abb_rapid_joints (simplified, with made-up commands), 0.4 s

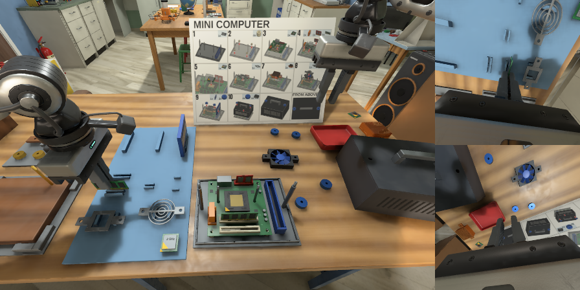R joints 107 53 -95 88 -80 100 -129, 480 -300 147, 0 0 -100, 27 96 0, 17. L joints 101 56 -100 124 -86 86 -27, 360 200 51, 0 0 -100, -100 9 0, 2. Torso joints 379. Base. Head -6 45. Camera 121 -8 371, 71 -7 -70, -10 -100 0
T_ROB_R: MoveAbsJ [107.3,52.9,-94.7,87.7,-79.8,99.5,-129.2], v10, fine, tool0;
T_ROB_R: g_MoveTo 16.8;
T_ROB_L: MoveAbsJ [100.7,55.8,-99.8,123.9,-85.7,86.0,-27.5], v10, fine, tool0;
T_ROB_L: g_MoveTo 2.4;
Set_torso [379.4];
Set_base [0.0,0.0,0.0];
Set_head [-5.6,44.6];

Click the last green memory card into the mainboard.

T_ROB_L: MoveAbsJ [107.2,43.4,-95.6,123.3,-76.1,88.7,-15.9], v300, fine, tool0;
T_ROB_L: g_MoveTo 0.0;
